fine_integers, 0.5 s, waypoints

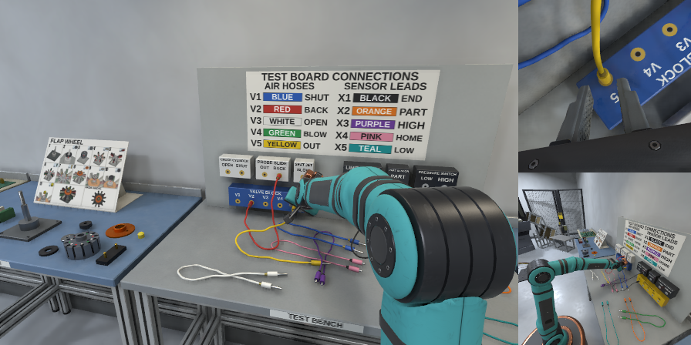R 845 181 88, 80 22 -57, 8 89 45, 27. Base. Camera -167 163 563, 93 14 -33, 14 -99 -1
84473,18050,8754,3484,21859,4787,2735,0,0,0

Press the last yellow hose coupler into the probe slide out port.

83591,17837,9340,3493,21879,4786,2735,4,3,0
